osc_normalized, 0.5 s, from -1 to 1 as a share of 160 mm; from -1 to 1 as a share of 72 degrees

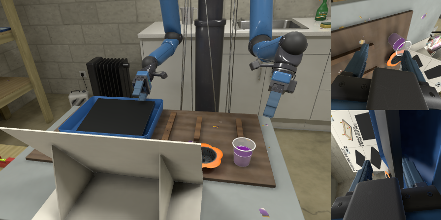R 500 -255 876, 94 1 -35, -35 -1 -94, 61. L 621 216 914, 49 -26 -83, 82 -18 54, 69. Base. Camera 1291 47 1297, -84 -21 -49, -20 98 -6

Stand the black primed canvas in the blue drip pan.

[0.013, -0.001, -0.127, 0.000, 0.184, -0.006, -0.28, 0.053, -0.143, -0.066, -0.432, -0.018, 0.374, -0.46, 0.000, 0.000, 0.000]
